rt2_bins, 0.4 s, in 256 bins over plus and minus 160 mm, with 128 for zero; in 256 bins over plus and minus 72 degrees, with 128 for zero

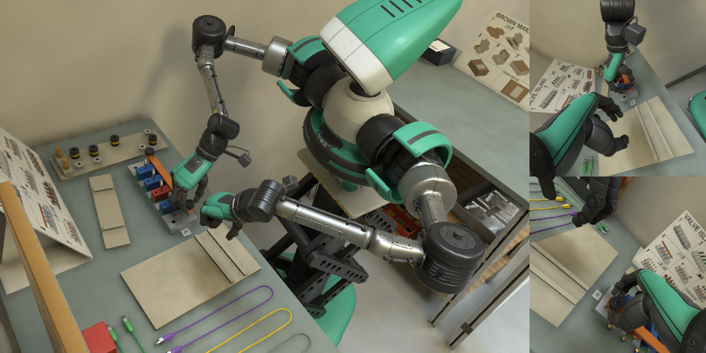R 450 -72 933, 0 -1 -100, 96 27 -1, 30, tips 14 24 124, 24 69 125, 7 69 125, -10 41 63, -22 39 56. L 445 92 1012, 1 -1 -100, -28 96 -1, 34, tips 15 -23 124, 23 -71 125, 6 -71 125, -10 -40 66, -21 -39 60. Base. Camera 800 638 1801, -46 -57 -68, -85 50 16

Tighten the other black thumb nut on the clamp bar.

0 128 127 128 128 128 188 175 128 128 128 128 128 128 128 128 128 128 128 128 129 128 130 128 128 128 128 128 128 166 128 128 128 128 128 128 128 128 128 128 128 128 128 128 128 128 128 128
